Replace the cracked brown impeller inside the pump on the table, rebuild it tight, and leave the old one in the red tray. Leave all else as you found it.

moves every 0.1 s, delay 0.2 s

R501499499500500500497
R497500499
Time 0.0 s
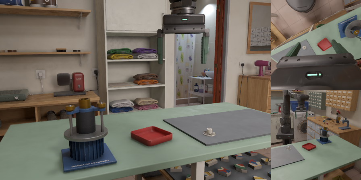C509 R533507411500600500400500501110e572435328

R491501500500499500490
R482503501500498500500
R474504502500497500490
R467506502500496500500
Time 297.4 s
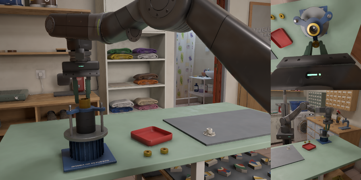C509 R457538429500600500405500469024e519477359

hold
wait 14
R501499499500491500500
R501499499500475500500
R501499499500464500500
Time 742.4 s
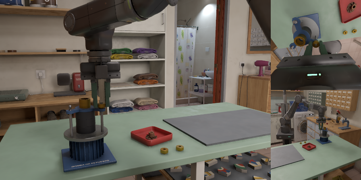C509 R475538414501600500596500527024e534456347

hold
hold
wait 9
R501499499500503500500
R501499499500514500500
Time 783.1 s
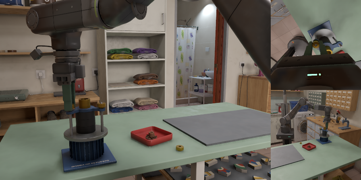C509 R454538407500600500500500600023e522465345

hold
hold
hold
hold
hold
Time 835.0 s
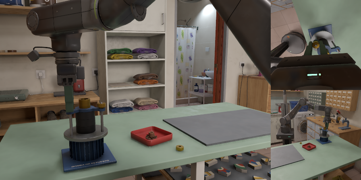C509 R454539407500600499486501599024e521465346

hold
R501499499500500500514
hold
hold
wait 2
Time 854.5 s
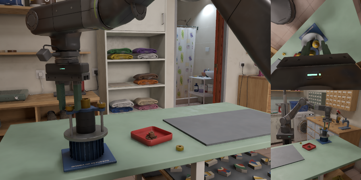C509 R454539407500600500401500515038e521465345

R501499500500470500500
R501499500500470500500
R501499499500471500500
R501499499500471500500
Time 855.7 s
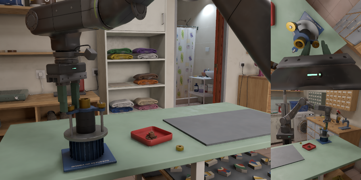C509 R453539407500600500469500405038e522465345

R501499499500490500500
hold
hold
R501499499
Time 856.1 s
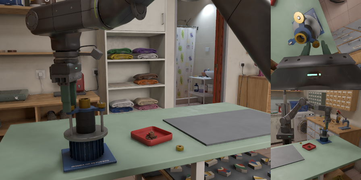C509 R453539407500600500495500400038e522465345

hold
hold
hold
R501499499500500501496
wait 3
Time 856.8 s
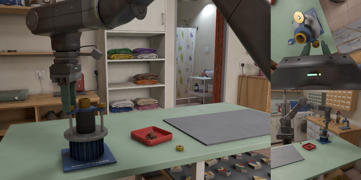C509 R453539407500600500495500400038e522465345

R501499499500500500496
hold
R501499499501500500496
hold
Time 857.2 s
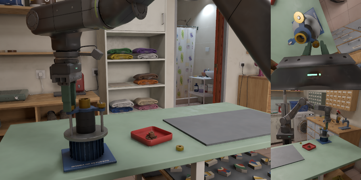C509 R453539407500600500495500400030e522465345

R501499499500500500496
hold
R501499499500500500496
hold
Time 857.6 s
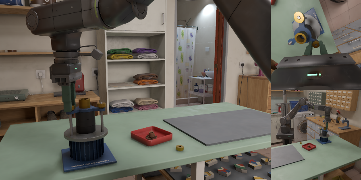C509 R453539407500600501494501400024e522465345

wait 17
R501499499500509500500
R501499499500525500500
R501499499500535500500
R501499499500538500500
R501499499500538500500
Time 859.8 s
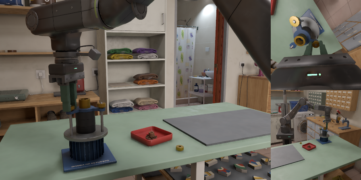C509 R453539407500600501470501405024e522465345

R501499499500539500500
R501499499500539500500
R501499499500538500500
R501499499500538501500
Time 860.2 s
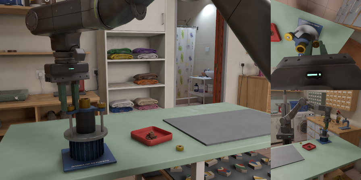C509 R453539407500600500421501438024e522465345

R501499499500539501500
R501499499500539500500
R501499499500538500500
R501499499500538500500
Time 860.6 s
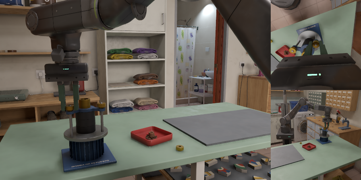C509 R454539407500600500400500501024e521465345

R501499499500539500500
R501499499500539500500
R501499499500539501500
R501499499500538501500
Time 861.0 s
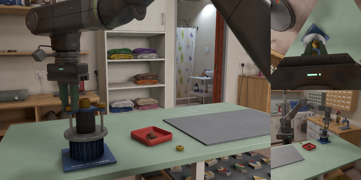C509 R454539407500600500418500557024e521465346

R501499499500538500500
R501499499500539500500
R501499499500539500500
R501499499500538500500
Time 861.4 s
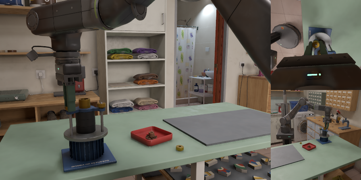C509 R454539407500600500464500593024e522465346

R501499499500529500500
R501499499500514500500
hold
hold
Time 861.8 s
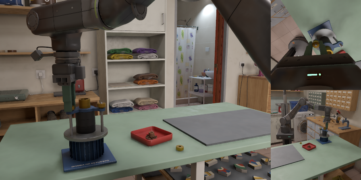C509 R454539407500600500505500600024e522465346

R501499499500500500514
hold
hold
hold
hold
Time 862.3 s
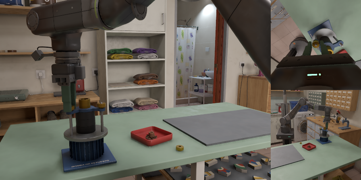C509 R454539407500600500506500600038e522465346

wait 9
R501499499500493500500
R501499499500481500500
R501499499500473500500
R501499499500470500500
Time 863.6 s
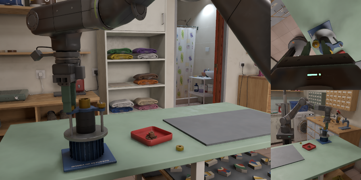C509 R454539407500600500492500600038e522465346

R501499499500470500500
R501499499500470500500
R501499499500470500500
R501499500500470500500
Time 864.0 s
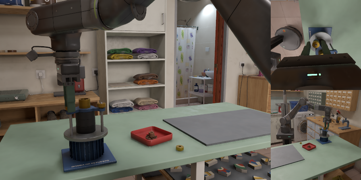C509 R454539407501600500448500585038e521465346

R501499500500470500500
R502499499500470500500
R502499499500470500500
R501499499500471500500
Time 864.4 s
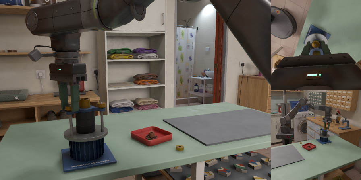C509 R454539407501600500418501557038e521465346

R501499499500471500500
R501499499500470500500
R501499499500470500500
R501499499500470500500
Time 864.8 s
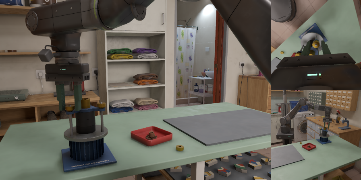C509 R454539407501600500401501515038e521465346

R501499499500470500500
R501499499500470500500
R501499499500470500500
R501499499500471500500
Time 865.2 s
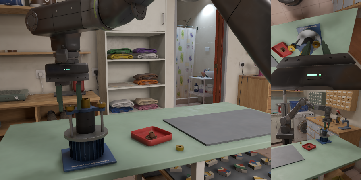C509 R454539407501600500407501463038e522465345

R501499499500471500500
R500499499500470500500
R500499499500470500500
R501499499500470500500
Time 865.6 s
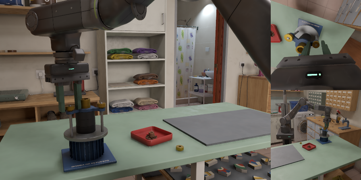C509 R453539407501600500433501426038e521465345

R501499500500470500500
R501499500500470500500
R501499499500470500500
R502499499500478500500
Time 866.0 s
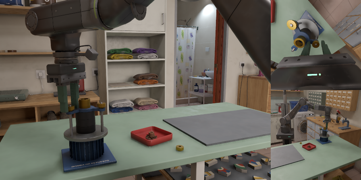C509 R453539407500600500474501403038e521465345

R502499499500490500500
hold
hold
hold
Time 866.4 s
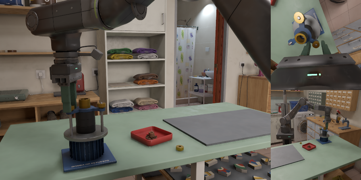C509 R453539407500600500495500400038e522465345

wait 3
R501499500500500501496
hold
hold
R501499499500500500496
hold
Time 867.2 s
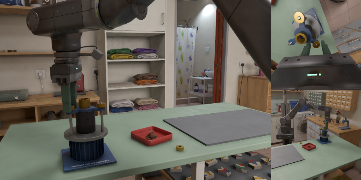C509 R453539407500600500494500400033e522465345

R501499499501500500496
hold
R501499499500500500496
hold
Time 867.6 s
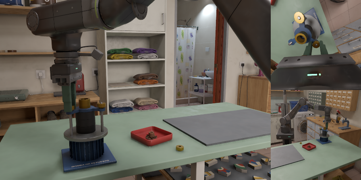C509 R453539407500600501494501400025e522464345

hold
hold
R501499500500500500496
hold
R501499499
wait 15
R501499499500501500500
R501499499500502500500
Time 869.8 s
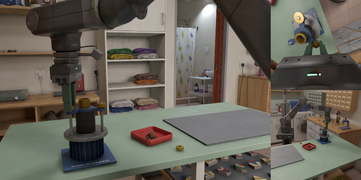C509 R453539407500600501494501400024e522465345

R501499499500503500500
R501499499500503500500
hold
hold
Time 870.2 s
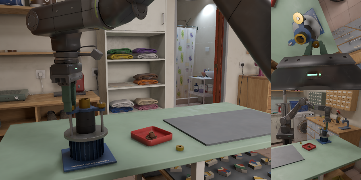C509 R453539407500600501491501400024e522465345

R501499499500500500514
hold
hold
hold
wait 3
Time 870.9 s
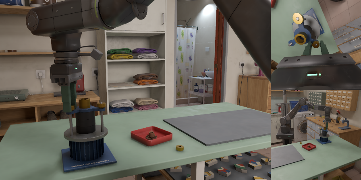C509 R453539407500600501490501400038e522465345

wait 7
R501492499
R501485499
R503476499
R508472500500501500500
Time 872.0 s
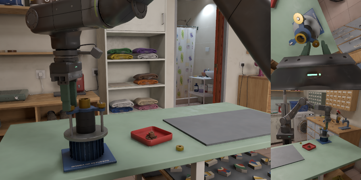C509 R453536407500600501490501400038e522464345

R523478505500506500500
R538489509500512500500
R545496512500515500500
R546499511500517500500
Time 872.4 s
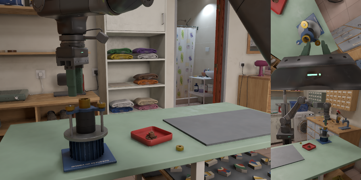C509 R463527409500600501481501402038e529458344

R544500511500517500500
R544500510500517500504
R544501509500518500500
R545501508500518500500
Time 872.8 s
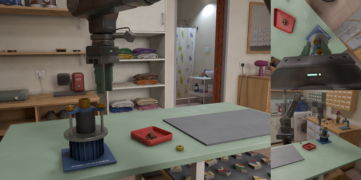C509 R482527415500600500456500410038e541451344

R544501508500517500500
R544500508500517500500
R544500509500518500500
R544500509500518499500
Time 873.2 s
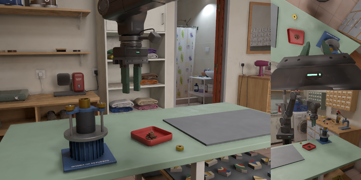C509 R499528418499600500436500423042e549447344

R544504509500517499500
R543510509500517500500
R540518509500518500500
R535525507500517500500
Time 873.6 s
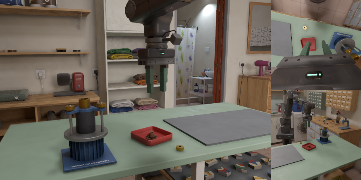C509 R521531424500600500415500447042e559443344

R528532506500513500500
R521537505500509500500
R514542502
R509544499
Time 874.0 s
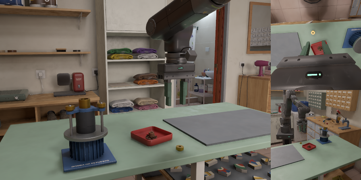C509 R533543427499600500407499464042e562444347

R505542499
R503539499501500500500
R501533498
R501525498
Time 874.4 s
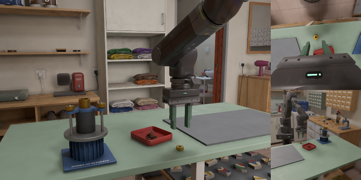C509 R536564427500600500406500466042e558450356

R500516499
R500509499
R501504499
hold
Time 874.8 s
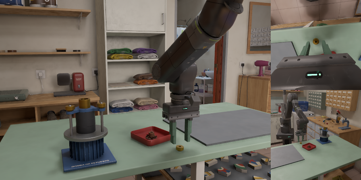C509 R536572427500600500406500466042e556452360

hold
hold
R500504500500500500503
R499509501500500500495
R499511501
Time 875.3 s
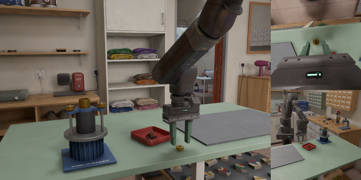C509 R536573427500600500406500466042e556453361

R500510501
R501506500500500500505
R501501499500500500504
hold
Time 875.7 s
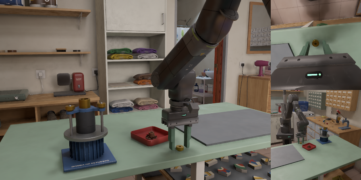C509 R536578428500600500406500466037e554456363

hold
hold
hold
hold
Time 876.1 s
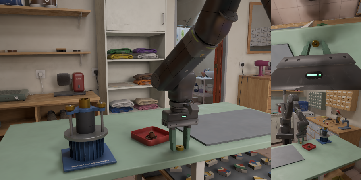C509 R536578428500600500406500466039e554456363

R501499499500500500494
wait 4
R500500499500500500494
hold
R501499499500500500494
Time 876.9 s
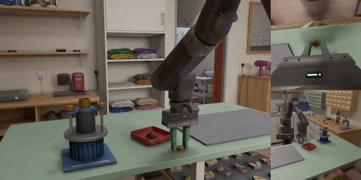C509 R536578428500600500406500466026e554456363

hold
R501499499501500500494
hold
hold
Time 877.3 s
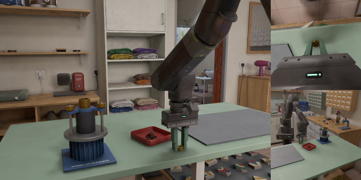C509 R536578428500600500406500466024e554456363

hold
hold
R501493500
R501486500
R501477499
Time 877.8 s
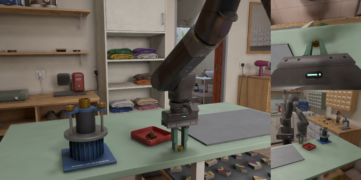C509 R536578428500600500406500466023e554456363

R501470498
R502463499
R502458500
R501456500
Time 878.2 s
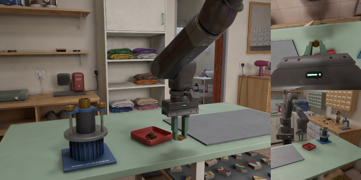C509 R536565428500600501406500466023e558450357

R499456500
R495457500
R491458499
R484461499
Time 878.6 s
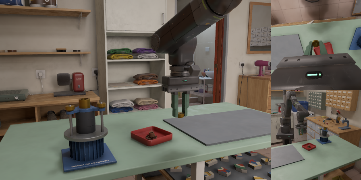C509 R535546428500600501406500466023e562445350

R476466499
R468474500
R462482500
R459490500
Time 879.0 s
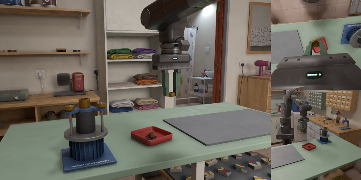C509 R524531428500600501406501466023e559444347

R459495500
R458497500
R456498500
R456500500
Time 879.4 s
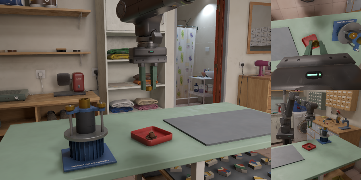C509 R508528429501600500406501466023e553448349

R458501501
R458500501500500501500
R458499500
R459499500
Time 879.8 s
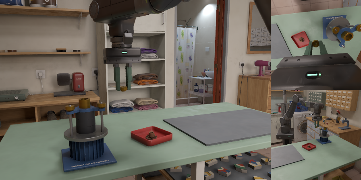C509 R488528429501600500406501466023e541455353

R460500500
R461501501
R463501502
R471504501
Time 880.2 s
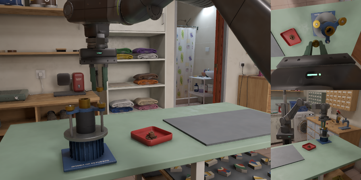C509 R469528429500600500406500466023e529466356

R481507499
R491507499
R498506499
R501504499
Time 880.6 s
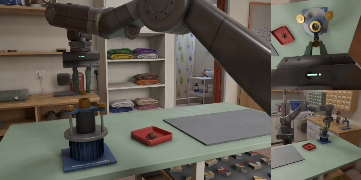C509 R457531430500600500406500466023e518479360

hold
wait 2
R501499498
R501499497
R502499497
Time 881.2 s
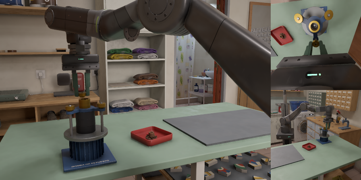C509 R457533430500600500406500466023e518478360

R502499497
R501500498
R501501498
R501502499
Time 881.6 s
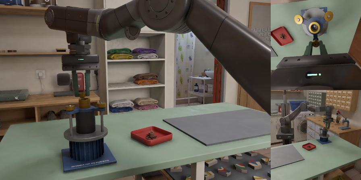C509 R457533429500600500406500466023e519478359

R501502499
R501502499
R501502499
R501503498
